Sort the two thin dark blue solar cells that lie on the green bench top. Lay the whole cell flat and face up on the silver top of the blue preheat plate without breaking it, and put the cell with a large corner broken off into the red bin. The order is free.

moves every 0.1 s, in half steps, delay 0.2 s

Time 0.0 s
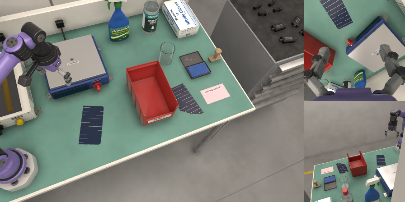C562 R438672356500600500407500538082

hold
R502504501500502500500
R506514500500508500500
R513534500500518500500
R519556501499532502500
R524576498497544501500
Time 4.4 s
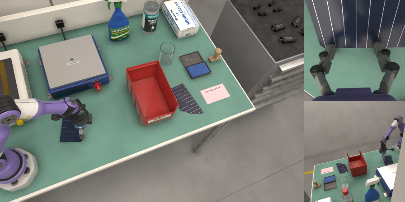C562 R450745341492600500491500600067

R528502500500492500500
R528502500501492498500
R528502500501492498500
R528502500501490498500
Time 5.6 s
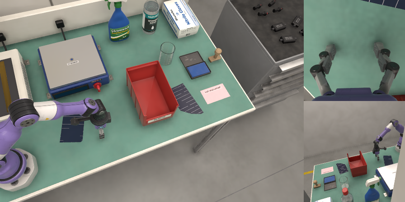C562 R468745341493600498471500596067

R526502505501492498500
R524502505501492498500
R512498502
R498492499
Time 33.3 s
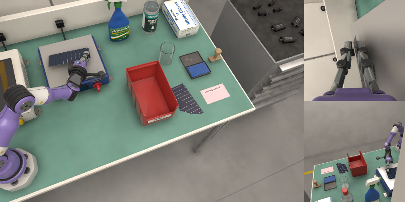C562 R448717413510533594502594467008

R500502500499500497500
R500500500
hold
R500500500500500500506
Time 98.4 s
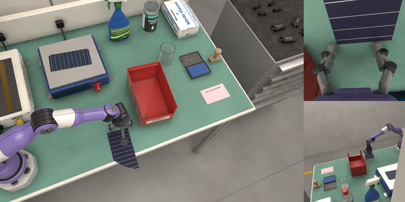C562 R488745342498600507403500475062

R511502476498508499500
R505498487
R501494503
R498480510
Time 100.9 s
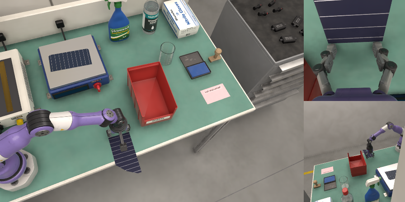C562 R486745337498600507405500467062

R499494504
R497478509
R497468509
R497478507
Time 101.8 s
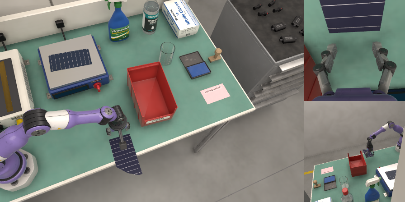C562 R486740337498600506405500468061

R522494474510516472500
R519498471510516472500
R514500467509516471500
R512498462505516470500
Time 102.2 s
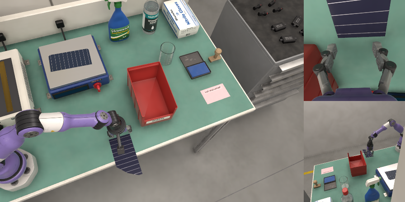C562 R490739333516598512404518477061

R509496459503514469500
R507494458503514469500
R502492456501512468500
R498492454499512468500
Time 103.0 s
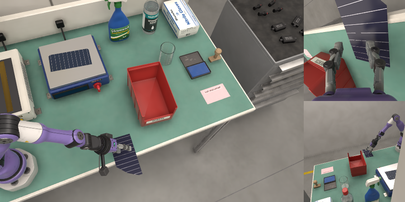C562 R492736315559580510419559496041

R468484454489504466500
R464484459488504470500
R477490476494502483500
R495498492
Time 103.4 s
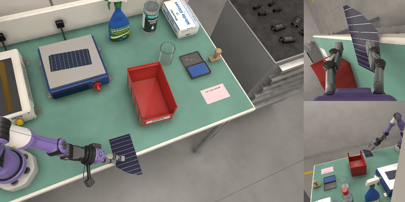C562 R485733303579561502439579495040

hold
hold
R500518500
R501534498
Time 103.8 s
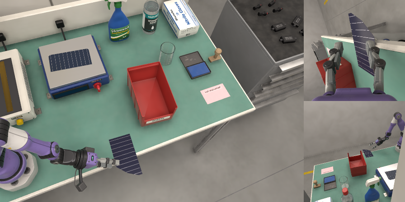C562 R483732301582557501443582494040

R501538498
R502538501
R510530502
R517522500
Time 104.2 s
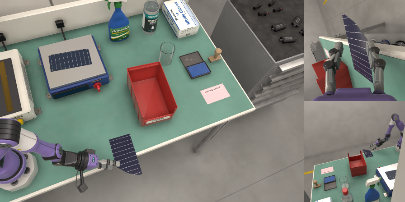C562 R483739301582557501443582494040

R522518499500500500500
R523518500
R523516500
R523516500
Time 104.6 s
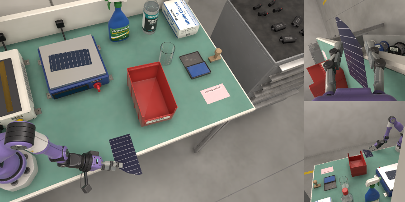C562 R486743301582557501443582494040

R523516500
R523516500
R523516500
R522514499
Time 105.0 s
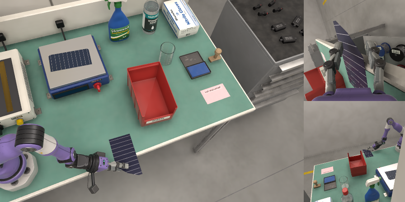C562 R492747301582557501443582494041

R511502500
R502490501500500500495
R499484502498498493500
R500480500497498486489
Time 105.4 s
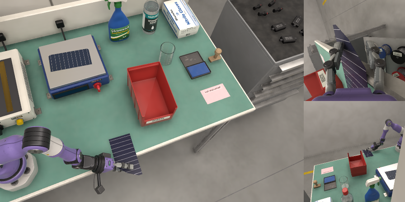C562 R496749301582557501443582494041

R498480499496498483500
R497480501496498482492
R500484500497498480500
R500488500499500480492
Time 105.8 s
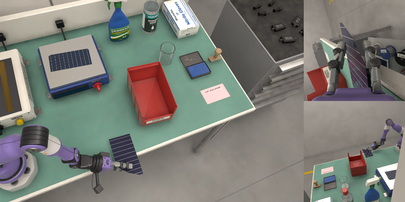C562 R496745301587549501452587491027

R500492500499500480500
R500492500499500480500
R502494501
R502496501500500496500
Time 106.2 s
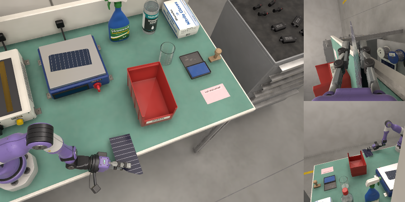C562 R495742301594535501465593489015

hold
hold
R502500494501502496500
R503496497503502493494
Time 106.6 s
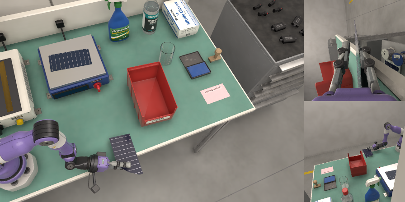C562 R496742302595531501469594489015

R503496503
hold
R502498501501500498500
hold
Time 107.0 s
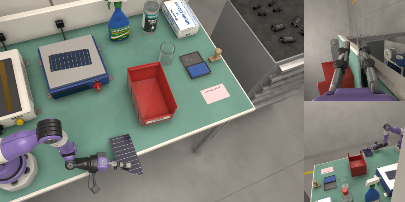C562 R496741302596529501472595490015

hold
hold
R499500497511504500500
R499500497523508502500
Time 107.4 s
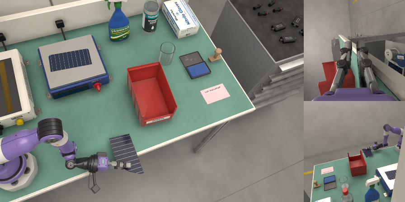C562 R496741302596528501472596491009

R500498500526508503500
R499494502529508502500
R497488501527508502500
R494484498525508503500
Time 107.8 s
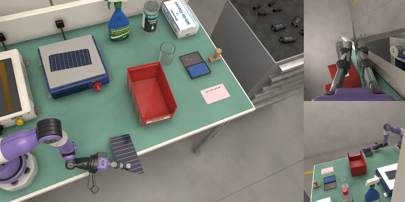C562 R496741301596529501471596505009

R493480495520506503500
R494474498515504501500
R497462507507502503500
R499452515502500505500
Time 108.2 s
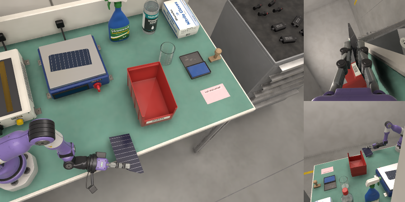C562 R495737301595530500470592524009

R501444522498498506500
R504442529496498505500
R508444535496498505500
R510444536496498505500
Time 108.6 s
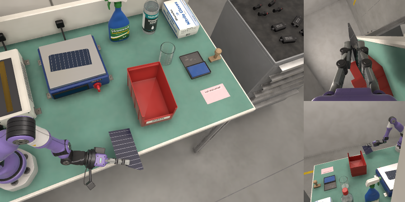C562 R495725304594534501467591527009

R512446536496498505500
R515448540495498502500
R519446547
R521442553496498499500
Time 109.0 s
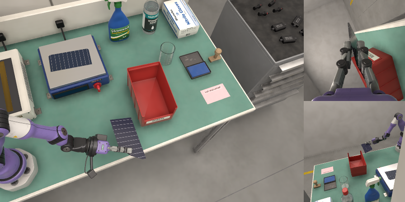C562 R497715311593537501464590524009

R525444558495498496500
R528448564496498494500
R529458571498498495500
R530470573498498495500
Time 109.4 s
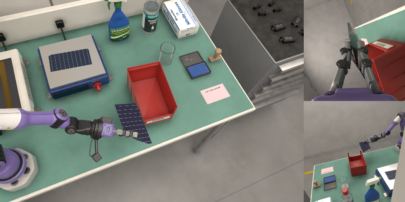C562 R502701325593536500464591520009

R529484571496500494500
R527496565496500494500
R525502560498498495500
R525504560498498495500
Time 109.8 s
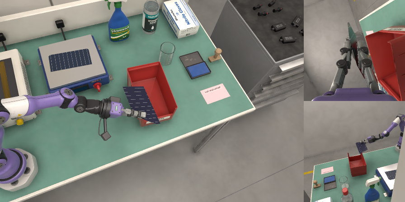C562 R509696340594533499467593517009

R525508560
R525514560499498497500
R525520558497498497500
R521524553
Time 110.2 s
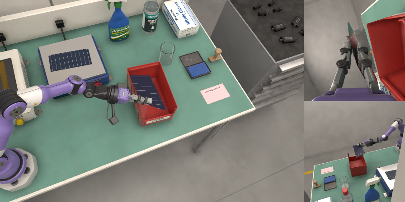C562 R513696352595531499469594516009

R512516532
R504506512
hold
hold
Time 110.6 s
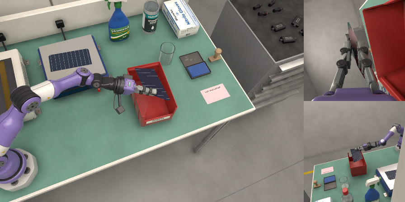C562 R518700363595530499471594515009

hold
hold
R501508503489498502500
R502514505477498504500
R502516507472498507500
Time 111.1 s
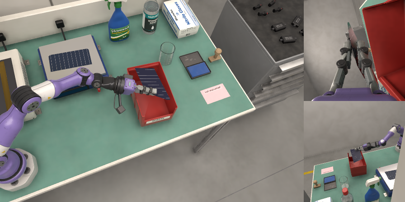C562 R518700363595530499471594514009

R501516509472496507500
R500518511474496507500
R500518513476498508500
R500516513476498508500
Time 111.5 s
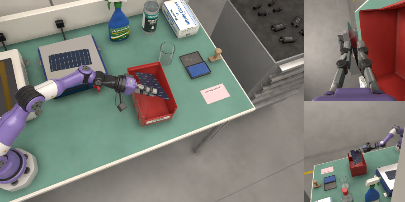C562 R518704364594533495466594495009

R500516513476496508500
R499516515478496507500
R498514516480498508500
R500514517482498508500
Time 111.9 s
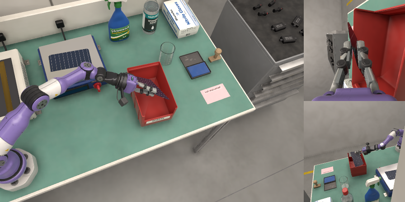C562 R518708368592538490460588475009

R501512515483498506505
R499508508
hold
R500500500500500500500
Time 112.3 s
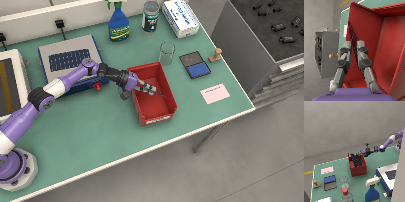C562 R518711371590541486456582463009

R502500501500500500507
hold
R500500500
hold
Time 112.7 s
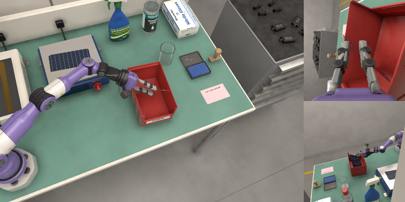C562 R518711371590541486456582463020

hold
hold
R512500496500496500500
R523500489500494500500
R526502488501494503500
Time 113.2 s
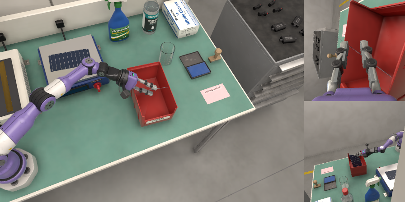C562 R518711371590541486457582463021

R526502488503494503500
R523504485505494504500
R520508482506496507500
R518512481507498509500
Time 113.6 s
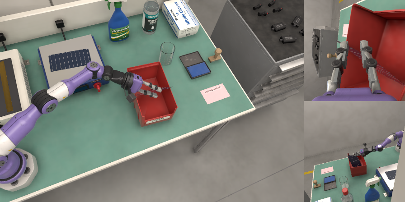C562 R524711368590543491457582462021

R515514482508500512500
R513516483510498512500
R510516485510498512500
R507514486510498514500
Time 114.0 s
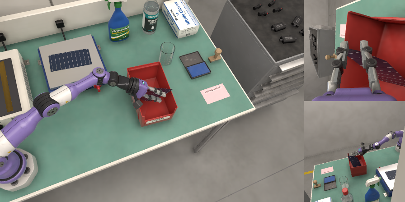C562 R527714365587549494452581465021

R507512488508496514500
R503508491505496508500
R501504498
hold
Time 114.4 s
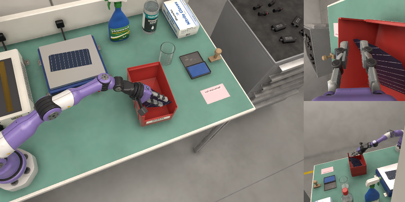C562 R529717361581558500444577470021

hold
hold
R485488499
R472476500
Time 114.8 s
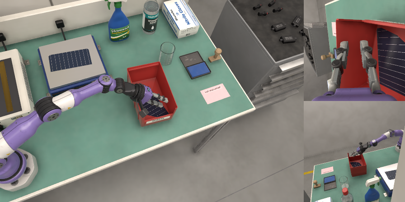C562 R529717361581559501444577470021

R468470501
R466468500
R464460499504500500500
R461452501511500500540
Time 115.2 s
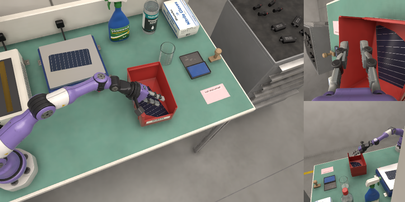C562 R524713361581559501444578470021

R459448502513498499540
R459446502513498499540
R455446500513498500540
R449446500513498500540
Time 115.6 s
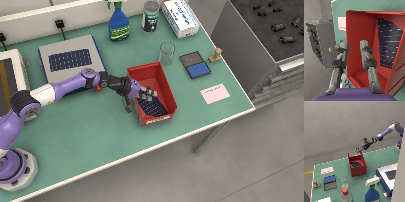C562 R516703361582558506445580475021

R446444501511496500539
R450450503509496499500
R470470501506498500500
hold
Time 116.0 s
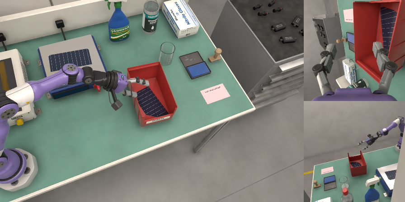C562 R504690361582556514447583482078

R500498500
hold
hold
hold
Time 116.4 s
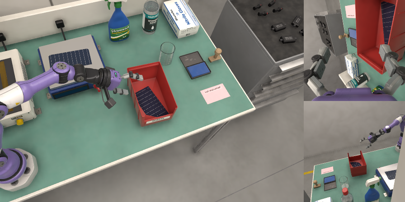C562 R501687361582556515447583483082

hold
hold
hold
hold
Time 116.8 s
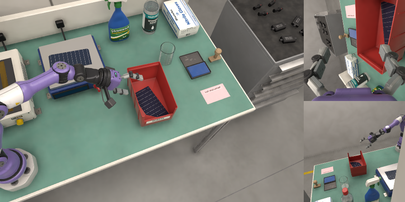C562 R501687361582556515447583483082

hold
hold
hold
hold
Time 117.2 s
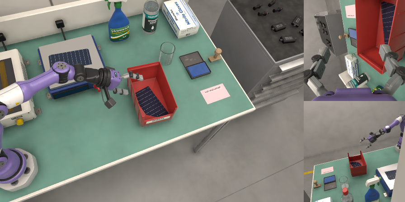C562 R501687361582556515447583483082

done
